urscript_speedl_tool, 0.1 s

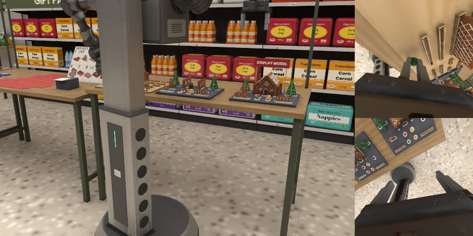R 366 39 1538, 0 100 0, 76 0 -65, 110. L -421 389 1984, 45 89 -5, 81 -38 45, 16. Base. Camera 1285, 0 31 95, 100 0 0

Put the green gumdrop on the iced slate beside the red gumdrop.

speedl(in_tool([0.000, 0.000, 0.000, 0.00, 0.00, 0.00]), a=5) # right
rq_move(0) # right
speedl(in_tool([0.001, 0.016, -0.008, 0.24, -0.38, -0.66]), a=5) # left
rq_move(236) # left
set_base([0.000, 0.000, 0.00])
